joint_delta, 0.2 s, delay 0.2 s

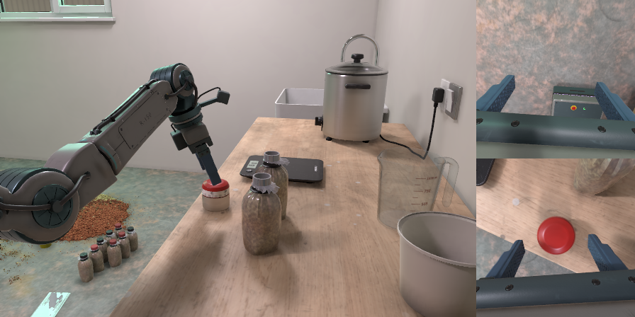R joints 58 20 53 -3 -98 43, 779 -522 88, 17 -30 -94, -87 -50 0, 87. L joints 48 0 68 0 -116 0, 725 239 22, 0 0 -100, 0 -100 0, 110. Torso joints 734. Camera 8 -756 396, 92 20 -33, 21 -98 0

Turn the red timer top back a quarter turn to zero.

R492501466503540503496
